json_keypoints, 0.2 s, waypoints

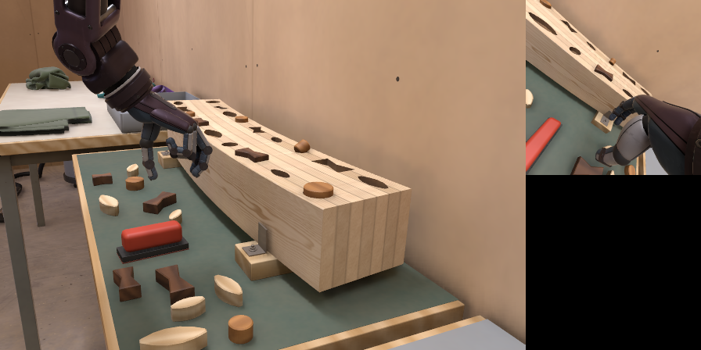R 214 -390 923, 2 0 -100, 88 -47 1, 47, tips 12 10 105, 20 69 105, 5 69 105, -8 34 55, -18 33 50. Base. Camera -178 -921 1126, 70 64 -31, 68 -73 1
{"arm": {"points": [212.3, -390.4, 1042.6, 185.0, -374.4, 922.2, 243.6, -406.0, 923.1], "thumb": [12.2, 9.6, 104.8], "index": [19.6, 68.7, 105.2], "middle": [5.3, 68.9, 105.2], "ring": [-8.1, 34.1, 55.4], "little": [-18.0, 32.9, 49.8]}, "base": [0.0, 0.0, 0.000]}

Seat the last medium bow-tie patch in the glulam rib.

{"arm": {"points": [167.6, -386.2, 1008.3, 137.9, -371.3, 888.3, 198.2, -400.3, 888.4], "thumb": [12.3, 9.7, 104.8], "index": [20.0, 68.7, 105.2], "middle": [5.2, 69.9, 104.8], "little": [-18.0, 33.0, 49.4]}, "base": [-0.1, 0.2, 0.000]}
